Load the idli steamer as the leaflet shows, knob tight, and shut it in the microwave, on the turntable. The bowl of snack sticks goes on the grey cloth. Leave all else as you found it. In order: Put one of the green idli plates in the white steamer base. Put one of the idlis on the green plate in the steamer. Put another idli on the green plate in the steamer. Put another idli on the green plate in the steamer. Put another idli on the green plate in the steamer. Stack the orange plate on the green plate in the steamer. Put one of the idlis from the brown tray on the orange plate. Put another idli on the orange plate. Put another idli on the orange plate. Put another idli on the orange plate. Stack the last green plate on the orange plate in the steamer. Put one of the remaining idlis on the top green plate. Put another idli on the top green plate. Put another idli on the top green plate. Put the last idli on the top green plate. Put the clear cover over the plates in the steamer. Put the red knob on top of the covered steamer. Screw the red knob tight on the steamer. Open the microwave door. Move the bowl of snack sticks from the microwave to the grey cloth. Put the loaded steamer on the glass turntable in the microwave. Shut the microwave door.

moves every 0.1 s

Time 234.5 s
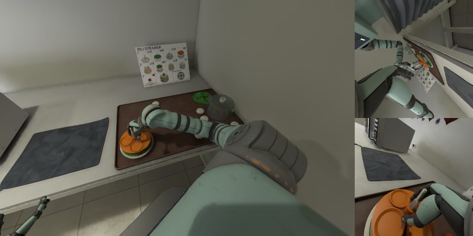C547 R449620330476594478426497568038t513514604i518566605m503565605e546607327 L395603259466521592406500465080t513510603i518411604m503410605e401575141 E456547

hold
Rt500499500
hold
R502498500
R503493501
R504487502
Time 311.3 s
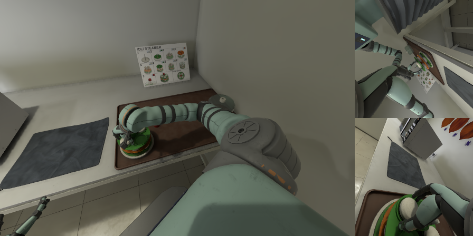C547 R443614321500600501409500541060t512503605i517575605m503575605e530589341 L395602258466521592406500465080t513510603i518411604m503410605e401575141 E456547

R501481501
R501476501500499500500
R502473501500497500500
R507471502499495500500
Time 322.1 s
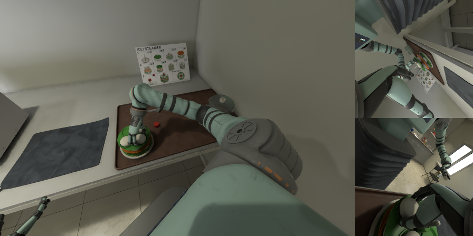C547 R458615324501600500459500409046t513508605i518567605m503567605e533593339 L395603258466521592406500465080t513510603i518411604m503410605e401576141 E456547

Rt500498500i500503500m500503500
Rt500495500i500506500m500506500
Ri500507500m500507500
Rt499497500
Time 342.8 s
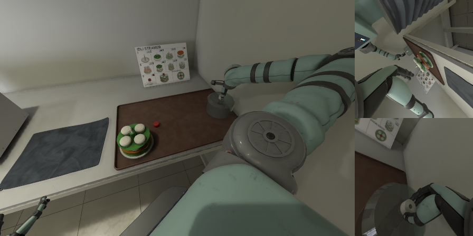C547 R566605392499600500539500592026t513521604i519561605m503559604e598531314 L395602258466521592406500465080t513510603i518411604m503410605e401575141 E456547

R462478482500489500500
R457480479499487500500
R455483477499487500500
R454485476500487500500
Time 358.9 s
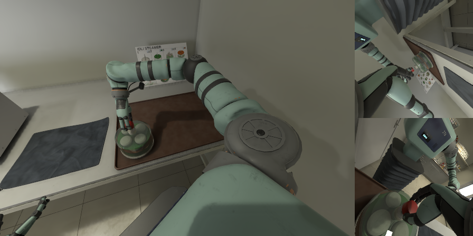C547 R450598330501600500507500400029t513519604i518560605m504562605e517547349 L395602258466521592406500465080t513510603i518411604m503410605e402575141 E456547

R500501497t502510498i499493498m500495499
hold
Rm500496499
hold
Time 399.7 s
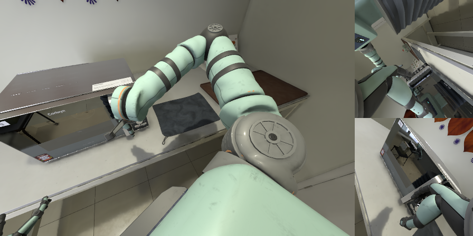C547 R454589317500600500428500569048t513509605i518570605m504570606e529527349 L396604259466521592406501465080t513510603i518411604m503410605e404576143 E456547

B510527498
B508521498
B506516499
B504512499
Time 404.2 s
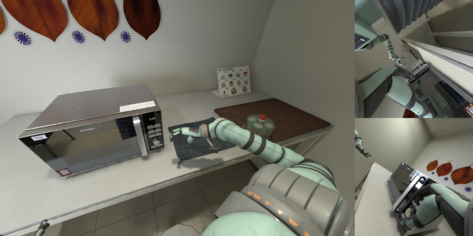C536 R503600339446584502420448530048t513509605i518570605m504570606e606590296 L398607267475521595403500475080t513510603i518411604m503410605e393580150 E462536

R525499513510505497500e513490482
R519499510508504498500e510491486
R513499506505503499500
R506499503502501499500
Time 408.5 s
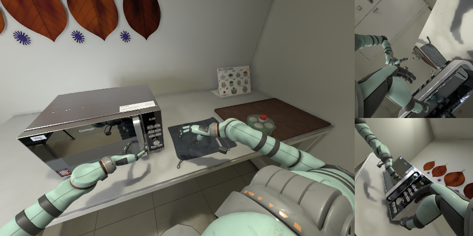C536 R512600343450585517420447527048t513509605i518570605m504570606e611586289 L456604337514507599401500514060t513497605i518425606m503424605e393593233 E462536

hold
L501496506
L502494515501500501500
L503496520
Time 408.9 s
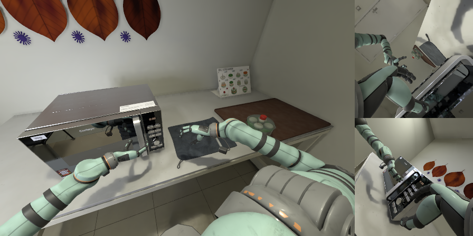C536 R512600343450585517420447527048t513509605i518570605m504570606e611586289 L456603341514507599401500514060t513497605i518425606m503424605e395593236 E462536

L504499520500500500500t500498500i500502500m500503500
L503500516i500501500m500501500
L502499510t500493500i500503500m500502500
L501498504t500497500i500503500m500502500
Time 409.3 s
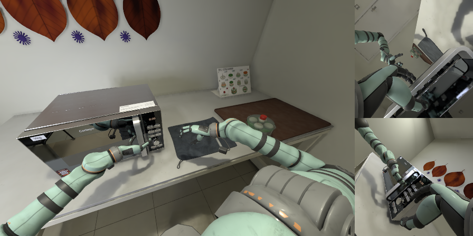C536 R512600343450585517420447527048t513509605i518570605m504570606e611586289 L458603349514507599401500514053t513492605i518427606m504426605e400593242 E462536

Lt500497500i500503500m500503500
Lt499502500i500501500m500502500
Lt499499500i500502500m500502500
Lt499493500i500507500m500507500
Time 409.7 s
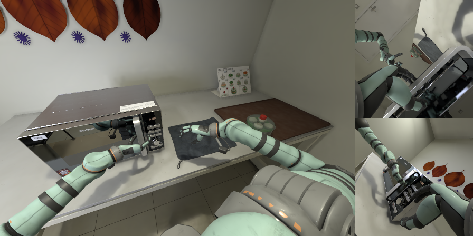C536 R512600344450585517420447527048t513509605i518570605m504570606e611586290 L458603349514507599401500514048t513490605i518429606m504429605e400593243 E462536

Lt499489500i500511500m500512500
Lt500489500i500511500m500512500
Lt500490500i500513500m500512500
Lt500499499i500503499m500501499
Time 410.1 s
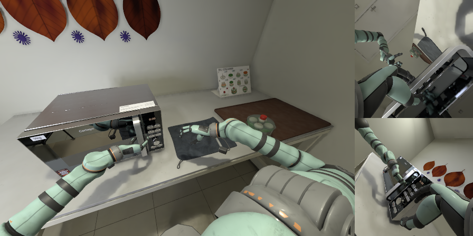C536 R512600343450585517420447528048t513509605i518570605m504570606e611586289 L458603349514507599401500514022t513478605i518443606m504443605e400593242 E462536

Lt500493498i500506498m500503499
Lt501490497i500508498m500503499
Lt501488497i500509498m500504499
Lm500503499
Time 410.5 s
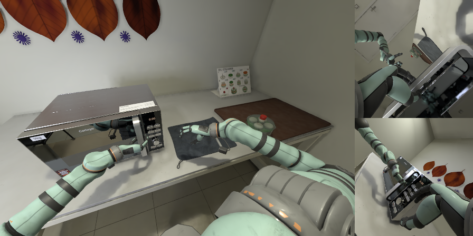C536 R512600343450585517420447528048t513509605i518570605m504570606e611586289 L458603349514507599401500514012t513470602i518445605m504445604e400593242 E462536

Lt500495499i499508498m500503499
hold
Lt500495499i499509498m500503500
L499498493500501500500
L499498488500502500500
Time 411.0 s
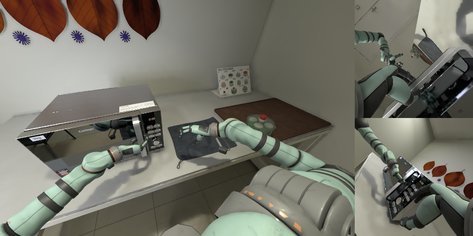C536 R511600343450585517420447528048t513509605i518570605m504570606e610586289 L458603348516507599401500516011t513470602i517445605m503446605e400593242 E462536

L500498483500502500500m500503499
L501499476501503500500t501494498
L502498466501505500500i500510497
L501497458500506500500t501495499i500507498m500502499
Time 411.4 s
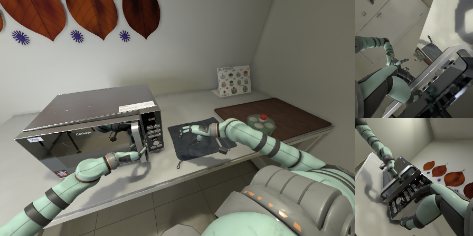C537 R511600343450585517420447528048t513509605i518570605m504570606e610586288 L459603340520507598402499520010t513469602i517445605m503447605e395593235 E462536

L498497453500508500500t500499500i500502500m500501500
L496497450500509500500t499502500i500499500m500499500
L494498450500509499500t499503500m500498500
L492499450500509499500t499504500i499500499m500497500
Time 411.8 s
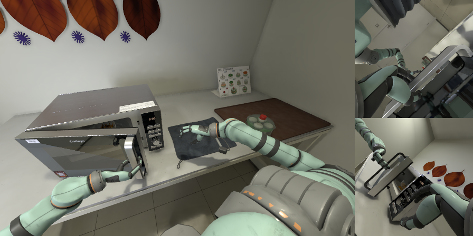C536 R511600343450585517420447527048t513509605i518570605m504570606e611586289 L459603316533507594406500533015t513471602i518441606m503445605e387593222 E462536

L489500452501510500500
R497499499t500502500i500497500m500497500 L486501453501510500500
R484500499t500505500i500495500m500495500 L483499453500510500500e492500459
R468502499i500495500m500495500 L480498453500510500500i500504500e493496459
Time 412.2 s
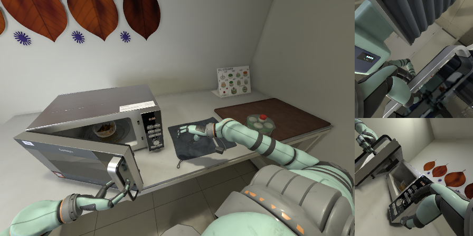C536 R507600344450585517420447528042t513512605i518566605m504566606e609587293 L453603296546507589411499546019t513473602i517439606m503443605e382593205 E462536

R455504501t500504500i500496500m500496500 L478499454500510500500e493491459
R447505503500501500500t500503500e462528536 L477500454500509499500i500505500e495487460
R444506501t500507499i500495499m500497499e452538531 L474499455501509499500i501506499
R443506497501501500500t500501500i500498500m500499500e446539526 L472498456501510500500
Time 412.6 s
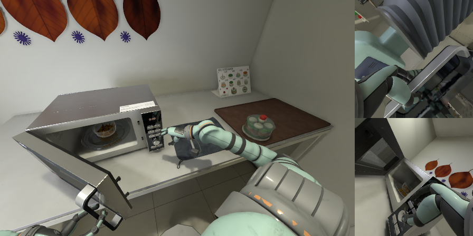C536 R487604344450585517420447528034t513516605i518563605m504563605e594598307 L445603278556507583417500556019t513473602i517440606m503443605e380588186 E462536

R444505495501503500500i500501500e442538518 L469499459500510500500i500506499
R446504495500505500500i500502500e439536510 L466499462500510500500
R446503493500508500500 L464498463500510500500i500506499
R446503490500512500500 L462498464500509499500
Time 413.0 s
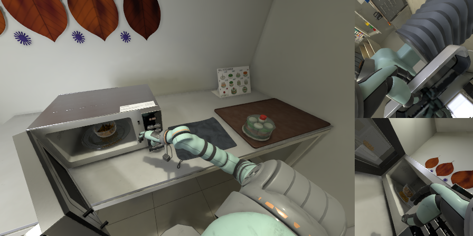C536 R460607342452585522423447536035t513516605i518563605m504563606e567613313 L429603258568507573427500568018t513473602i517442606m503443605e379578175 E462536

R445503488500514500500 L460499467500509499500i500505499
R444503486501515500500 L460499470500510500500
R444500486501516500500 L459499473500510500500
R446498487500515500500e436500486 L458499476501509500500
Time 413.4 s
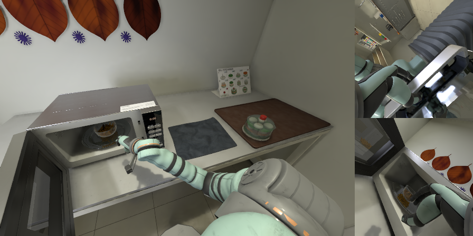C536 R436608338458585532433448552035t513516605i518563605m504563606e535623304 L411603245577507563437500577017t513473603i517443605m503443605e379571171 E462536

R455497489500513500500e454490502 L463499481500508500500i499503499
R468498492501510501500e468487507 L471498486500507500500
R483498496501506501500e482490507 L483498492500505500500
R495498498e493494506 L494498497500503501500t500501501i500498501m500499500
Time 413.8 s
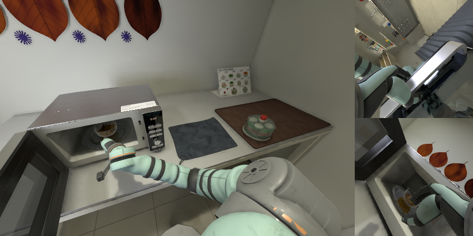C536 R424608335463585537440447560035t513516605i518563605m504563606e521618306 L400603239582506557443500582016t513473603i516446604m503443605e379569173 E462536

Re497497503 L500497499t500502501i501496501
R502498499 Lt500503501
Lt500503501
L501499499
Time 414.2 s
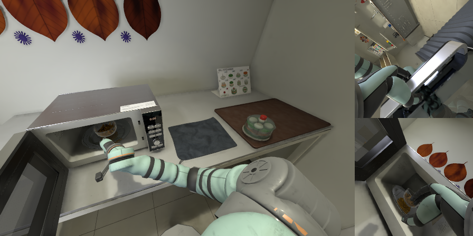C536 R423608334462585537440447560035t513516605i518563605m504563606e520618307 L399603239583507556444499583021t512476604i517442605m503442605e378568174 E462536

Lt500502501
hold
L503499500t500501500
R504499501 L504499501
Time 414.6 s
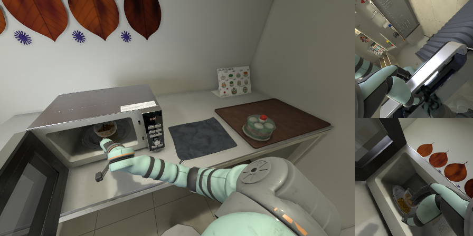C536 R423608335463585537440447560035t513516605i518563605m504563606e520618307 L399603239583507556444500583023t512478604i517442605m503442605e378568174 E462536

hold
hold
hold
R495499510e497492512
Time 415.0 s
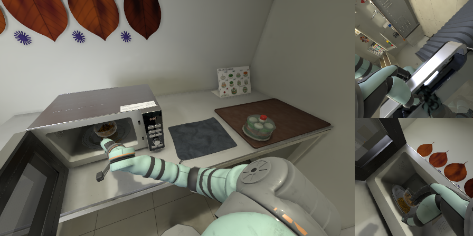C536 R423608335462585537440447560035t513516605i518563605m504563606e521618307 L400603239583507556444499583023t512478604i517442605m503442605e378569174 E462536

R490501521e495486519 Lt501501500
R487502528e494485518
R486502533e492483517
R485502535e490481517
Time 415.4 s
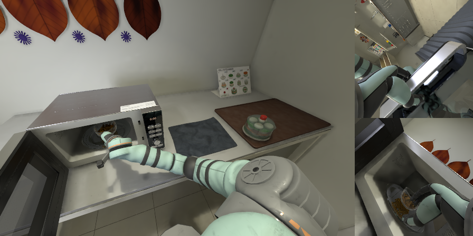C536 R418609347463585537440447560035t513516605i518563605m504563606e518611315 L400603239583507556444500583024t513479604i517442605m503442605e378569174 E462536

R485501537e489480517
R485501537e488479516
R485501535e486479513
R488500529e488481510
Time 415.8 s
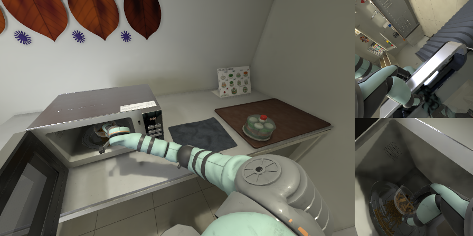C536 R409611364463585537440447560035t513516605i518563605m504563606e513602321 L400603239583507556444499583024t513479604i517442605m503442605e378568174 E462536

R492499521
R496498512
R499498504
R501499501
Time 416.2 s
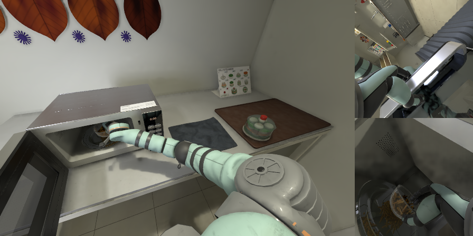C536 R407611369463585537440447560035t513516605i518563605m504563606e510598323 L400603239583507556444500583024t513479604i517442605m503442605e378568173 E462536

hold
hold
hold
R499502503
R496506506
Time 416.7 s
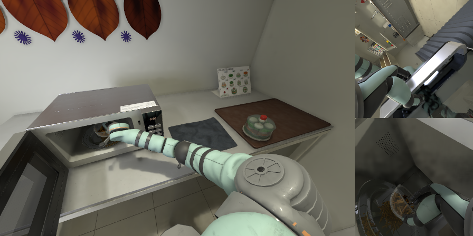C536 R407612370463585537440447560035t513516605i518563605m504563606e509598323 L400603239583507556444499583024t513479604i517442605m503442605e378568174 E462536

R496508505
R498507503
R500505501
R502502500
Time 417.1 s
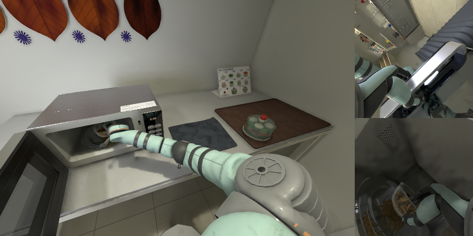C536 R405616372463585537440447560035t513516605i518563605m504563606e508597323 L400603239583507556444500583024t513479604i517442605m503442605e378568174 E462536

hold
hold
R501499500t500503500i500498500m500497500
Rt500506500i500496500m500494500
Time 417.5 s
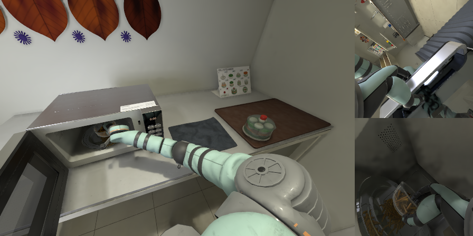C536 R405616372463585537440447560032t513517605i518562605m504561606e508597323 L400603239583507556444499583024t513479604i517442605m503442605e378568174 E462536

hold
Rt500505500i500496501m500494500
Rt500505500i500496501m500494500
Rt500505500i500495500m500494500
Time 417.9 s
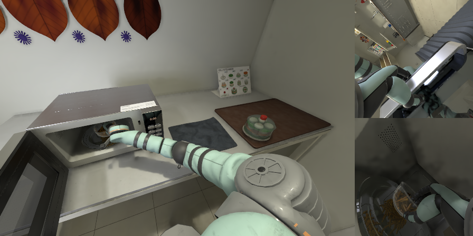C536 R405616372463585537440447560019t513523605i518557606m504554606e508597322 L400603239583507556444499583024t513479604i517442605m503442605e378568174 E462536

Rt500504500i500493500m500494500
Rt500505500i500493500m500494500
Rt500505500i500494500m500494500
Rt500505500i500493499m500499499
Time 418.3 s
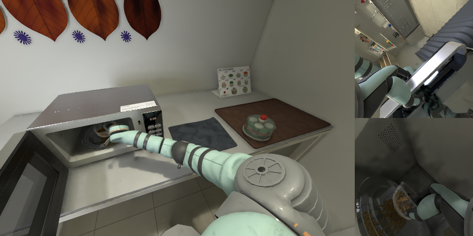C536 R405616372463585537440447560007t513529605i518550606m504548606e508597322 L400603239583507556444500583024t513479604i517442605m503442605e378568174 E462536

Rt500505500i500493500
Rt500505500i500493500
Rt499505500i500499499
Rt500504499i499494498m500499500
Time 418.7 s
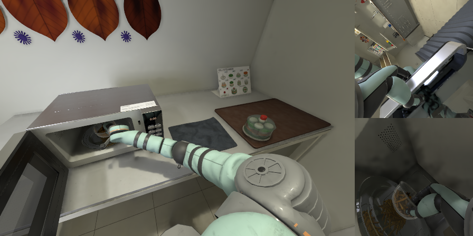C536 R405616372463585537440447560003t513532605i518546606m504549605e508597322 L400603239583507556444499583024t513479604i517442605m503442605e378568174 E462536

Rt501513495i499489496m500496499
Rt502518491i498483493m500493497
Rt503521490i498483492
Rt503521490i497484493m500494497
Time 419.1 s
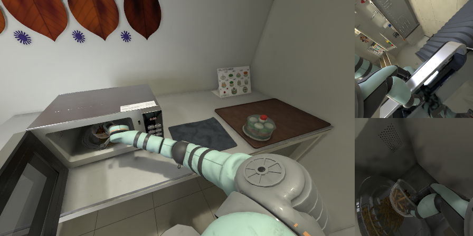C536 R405616372463585537440447560000t512534604i519543605m504547605e508597322 L400603239583507556444500583024t513479604i517442605m503442605e378568173 E462536

Rm500493497
R502497499
Rt505521490
R502497499
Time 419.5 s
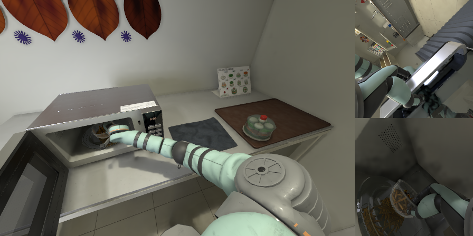C536 R405616372463585537440447560000t511534604i516543606m503547605e508597322 L400603239583507556444500583024t513479604i517442605m503442605e378568173 E462536

hold
hold
hold
hold
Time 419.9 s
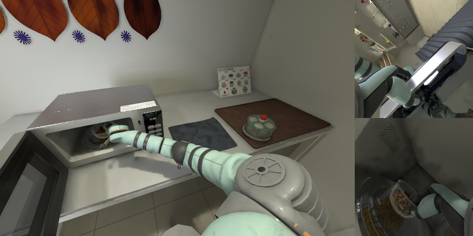C536 R405616371463585537440447560000t511534604i516543606m503547605e508597322 L400603239583507556444500583024t513479604i517442605m503442605e378568173 E462536

hold
R503493498501500502500
R504487496503500504500
R507484493504500505500
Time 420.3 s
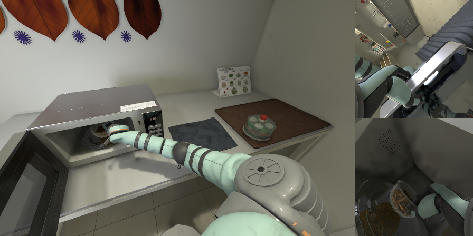C536 R406613370460583539442444558000t511534604i516543606m503547605e509598322 L400603239583507556444500583024t513479604i517442605m503442605e378568173 E462536

R509482487505500505500
R513486478504500504500
R517490470
R519494465501500501500t507521491e515519490
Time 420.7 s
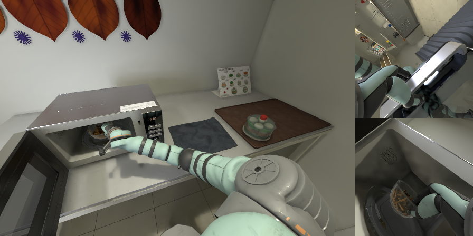C536 R411608360456579543444439556000t511534604i516543606m503547605e514605319 L400603239583507556444500583024t513479604i517442605m503442605e378568173 E462536

R519497462e514519487
R519498461e513520484
R521497462500499500500
R524498463500496500500
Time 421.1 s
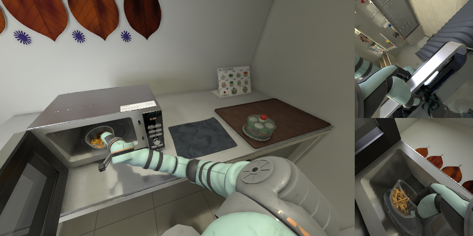C536 R418607345456579543444439555000t512533604i516543606m503547605e521614313 L400603239583507556444500583024t513479604i517442605m503442605e378568174 E462536

R527499465500493500500
R530500469500489500500e534509500
R533501474500486501500e542502509
R537500480500484500500
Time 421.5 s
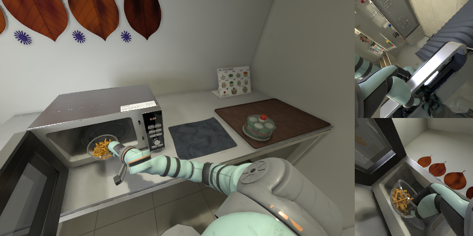C536 R432608330449579534435438544000t512533604i516543606m503547605e535618312 L400603239583507556444499583024t513479604i517442605m503442605e378568174 E462536

R542499485500482500500
R547497493500481500500
R550494499500481500500
R551492504499482500500
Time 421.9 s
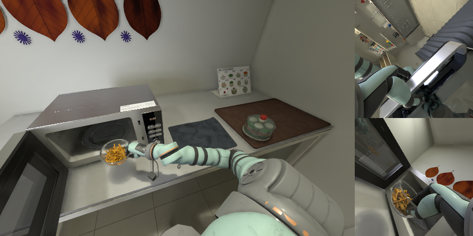C536 R452606327442579519425439524000t512533604i516543606m503546605e563608321 L399603239583507556444500583024t513479604i517442605m503442605e378569174 E462536

R552491506499482500500e568432519
R552491507500482500500e562419513
R552492508499482500500
R552494508499483501500
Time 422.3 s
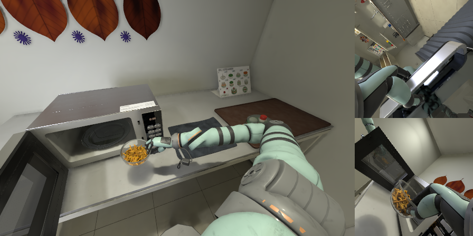C536 R474603329439579503421439503000t512533604i516543606m503546605e589575326 L399603239583507556444500583024t513479604i517442605m503442605e377569174 E462536

R552496511500485501500
R551500515
R550503520499499500500
R547506524499507500500
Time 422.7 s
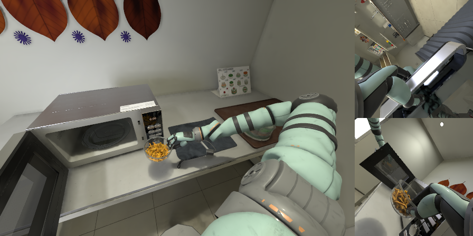C536 R496604336439579498421439497000t512533604i516543606m503546605e598546321 L399603239583507556444500583024t513479604i517442605m503442605e377569174 E462536

R545509528500513500500
R543512530500517499500t505522490i500486494m500493496
R541514530500518499500
R541514531500519500500
